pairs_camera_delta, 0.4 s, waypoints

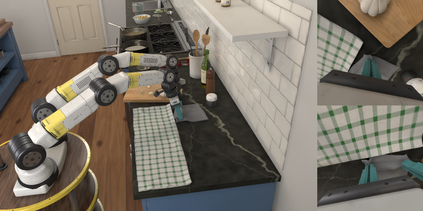R 118 59 1663, 32 80 51, -13 -50 86, 4. L 121 -5 1768, 21 92 32, 91 -30 28, 4. Camera 939, -7 -85 -51

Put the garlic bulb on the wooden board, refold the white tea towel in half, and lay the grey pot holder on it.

R: position x=-34 y=-104 z=-106 rotation rx=-0.1 ry=+0.3 rz=+1.4 grip=-4 | L: position x=-20 y=-103 z=-112 rotation rx=-1.2 ry=+5.2 rz=-2.7 grip=-4
